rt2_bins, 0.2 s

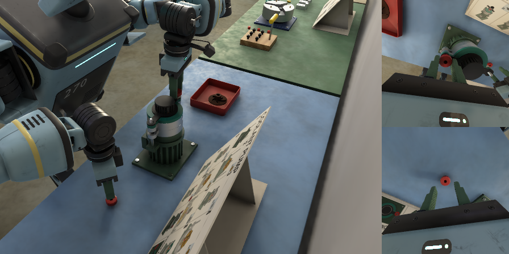R 382 -249 66, 0 0 -100, -76 64 0, 42. L 411 43 201, -2 -1 -100, 15 -99 0, 29. Base. Camera 793 -615 707, -34 68 -65, 88 47 3

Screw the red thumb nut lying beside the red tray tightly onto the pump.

0 128 128 128 128 128 128 157 128 128 128 128 128 42 255 128 128 128
